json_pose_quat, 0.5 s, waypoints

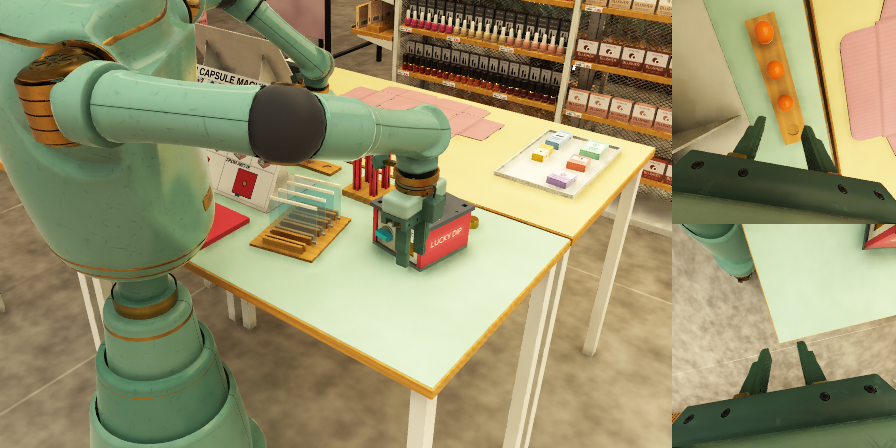R 507 -130 223, 0 0 -100, 61 80 0, 37. L 283 610 96, -7 13 -99, 89 45 -1, 50. Base. Camera 437 -1048 831, -5 85 -52, 100 5 0
{"right": {"position": [0.507, -0.130, 0.223], "rotation": [0.001, 0.319, 0.948, -0.001], "gripper": 0.037}, "left": {"position": [0.283, 0.610, 0.096], "rotation": [0.066, -0.521, -0.850, -0.036], "gripper": 0.050}, "base": [0.000, 0.000, 0.000]}

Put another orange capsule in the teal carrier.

{"right": {"position": [0.507, -0.131, 0.222]}, "left": {"position": [0.272, 0.626, 0.074], "rotation": [0.066, -0.521, -0.850, -0.039]}, "base": [0.000, 0.000, -0.001]}
